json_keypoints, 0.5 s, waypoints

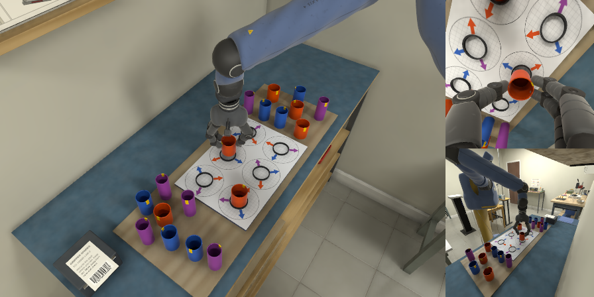R 469 -813 97, -3 -11 -99, 96 -26 0, 41, tips 0 -32 176, 15 31 178, -15 32 178. Camera 583 -108 887, -8 -65 -76, -99 13 0
{"arm": {"points": [472.7, -800.2, 216.3, 439.3, -805.4, 97.2, 498.1, -821.5, 97.0], "thumb": [0.0, -31.9, 176.4], "index": [15.2, 31.3, 178.0], "middle": [-15.2, 31.9, 178.2]}}

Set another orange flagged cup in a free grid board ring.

{"arm": {"points": [474.3, -795.2, 205.0, 448.3, -805.9, 86.1, 492.8, -818.5, 86.5], "thumb": [0.0, -23.9, 174.4], "index": [15.2, 26.0, 176.8], "middle": [-15.2, 25.4, 176.8]}}
